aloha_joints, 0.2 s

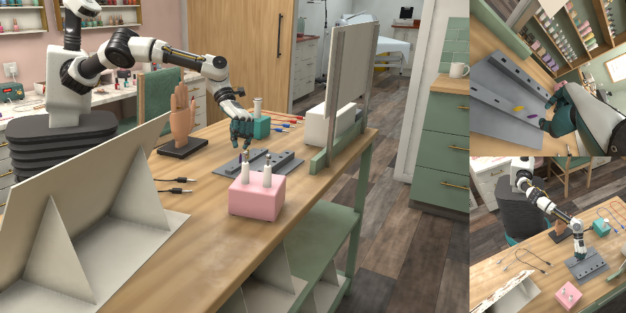R joints -27 125 56 -89 53 -126, 488 -705 83, -17 -23 -96, 43 -89 14, 11, tips 15 28 124, 15 66 125, 7 43 74, -10 40 66, -21 39 60. Torso joints 203. Base. Camera 32 -1746 503, 36 85 -38, 92 -39 1
[-0.473, 2.187, 0.979, -1.555, 0.923, -2.197, 0.12, 0.015, 0.028, 0.124, 0.015, 0.066, 0.125, 0.007, 0.043, 0.074, -0.010, 0.040, 0.066, -0.021, 0.039, 0.060, 0.203, 0.000, 0.000, 0.000]

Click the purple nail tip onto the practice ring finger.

[-0.513, 2.188, 0.980, -1.554, 0.896, -2.167, 0.11, 0.015, 0.028, 0.124, 0.015, 0.066, 0.125, 0.007, 0.043, 0.073, -0.010, 0.040, 0.066, -0.021, 0.039, 0.060, 0.203, 0.000, 0.000, 0.000]
